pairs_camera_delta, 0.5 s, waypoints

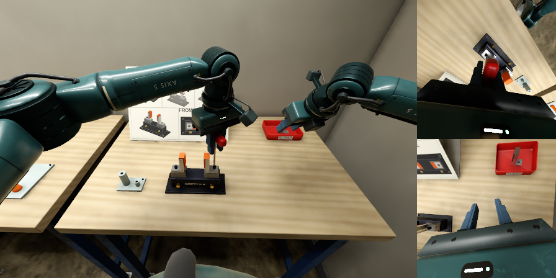R 241 -35 519, -13 33 93, 97 -13 18, 38. L 19 23 457, -1 78 63, -86 31 -40, 17. Base. Head -8 39. Camera 469, 0 -78 -63

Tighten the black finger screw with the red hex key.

R: position x=+0 y=+0 z=+0 | L: position x=+1 y=-1 z=+1 rotation rx=+0.6 ry=-51.3 rz=-41.2 grip=-17 | head pan=-0.2 tilt=-0.1
